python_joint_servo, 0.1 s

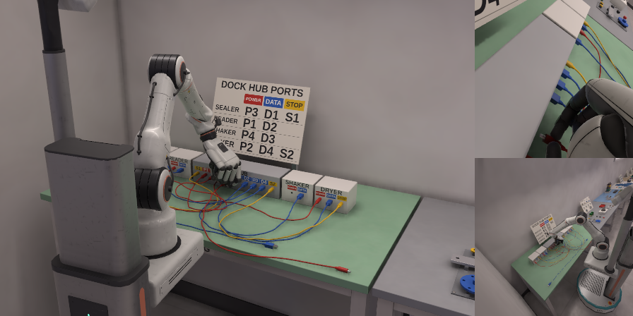R joints -11 33 96 -49 77 106, 624 23 31, 4 16 -99, -19 -97 -17, 0, tips 24 54 154, 26 79 156, 9 64 89, -14 61 79, -31 59 72. Torso joints 521. Base. Camera -1066 -736 831, 87 36 -35, 38 -92 -1
arm.servo_j([-0.200, 0.571, 1.676, -0.863, 1.338, 1.855])
arm.gripper.move(0.000)
arm.move_thumb(0.024, 0.054, 0.154)
arm.move_index(0.026, 0.079, 0.156)
arm.move_middle(0.009, 0.064, 0.089)
arm.move_ring(-0.014, 0.061, 0.079)
arm.move_little(-0.031, 0.059, 0.072)
torso.move(0.521)
base.move(0.000, 0.000, 0.000)

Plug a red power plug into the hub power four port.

arm.servo_j([-0.194, 0.590, 1.645, -0.866, 1.342, 1.843])
arm.gripper.move(0.001)
arm.move_thumb(0.028, 0.076, 0.142)
arm.move_index(0.031, 0.056, 0.142)
arm.move_little(-0.030, 0.059, 0.072)
